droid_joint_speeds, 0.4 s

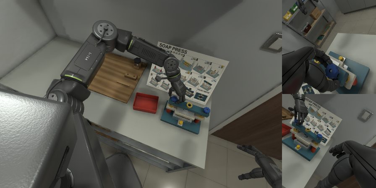R joints 62 54 -47 98 94 -69 -4, 542 -188 251, -10 26 -96, 72 68 12, 81, tips 13 -10 103, 18 89 104, 3 90 105, -11 90 102, -24 88 86. L joints 108 47 -122 93 130 -44 -50, 535 168 171, -1 2 -100, -26 96 2, 40, tips 13 -14 104, 20 -67 105, 5 -67 105, -8 -34 49, -18 -34 44. Torso joints 788. Base. Camera 187 -57 753, 29 47 -83, 88 -47 4

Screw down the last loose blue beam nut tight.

[0.00, 0.00, 0.00, 0.00, 0.00, 0.00, 0.00, 0.00, 0.000, 0.000, 0.000, 0.000, 0.000, 0.000, 0.000, 0.000, 0.000, 0.000, 0.000, 0.000, 0.000, 0.000, 0.000, 0.52, -0.28, -0.66, 0.49, -2.03, 0.42, 3.32, 0.45, -0.003, 0.001, 0.000, 0.000, 0.000, 0.000, 0.000, 0.000, 0.000, -0.002, 0.001, 0.011, 0.000, 0.001, 0.007, 0.000, 0.000, 0.000, 0.000]
